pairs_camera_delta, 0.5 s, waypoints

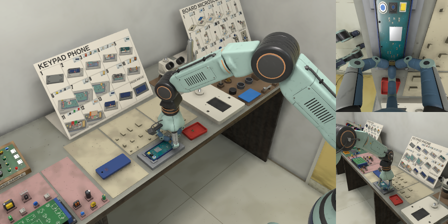R 16 108 1221, 5 75 66, -24 -63 74, 9, tips 0 -16 132, 14 8 133, -4 2 131. Camera 866, 0 -78 -63

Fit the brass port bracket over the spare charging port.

position x=+0 y=-1 z=-1 grip=-1 thumb thumb_x=+0 thumb_y=+1 thumb_z=+0 index index_x=-1 index_y=-2 index_z=-1 middle middle_x=-1 middle_y=+0 middle_z=+0
